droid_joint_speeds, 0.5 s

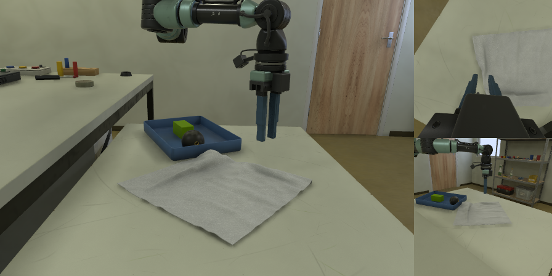R joints 7 96 -94 69 96 -87 23, 536 248 813, 2 3 -100, 61 -79 -1, 24. Torso joints 412. Camera 1189 103 1019, -95 2 -32, 1 100 2

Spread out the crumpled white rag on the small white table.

[-0.50, -0.19, -0.04, -0.80, -0.10, 0.31, -0.56, 0.69, 0.002]
